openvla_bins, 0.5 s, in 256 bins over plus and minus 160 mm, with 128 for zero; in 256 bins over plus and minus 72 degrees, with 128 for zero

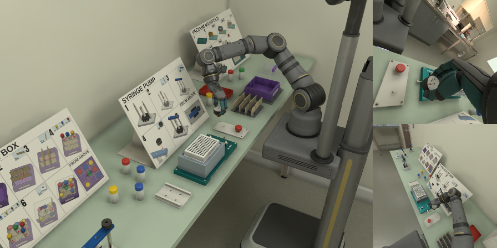R 135 -58 1597, 1 83 56, 42 51 -75, 35, tips 12 14 105, 18 61 105, 3 63 105. Base. Camera 974, -1 -83 -56

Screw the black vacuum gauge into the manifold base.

109 166 114 127 86 99 65 129 128 128 128 128 128 128 128 128 128 128 128
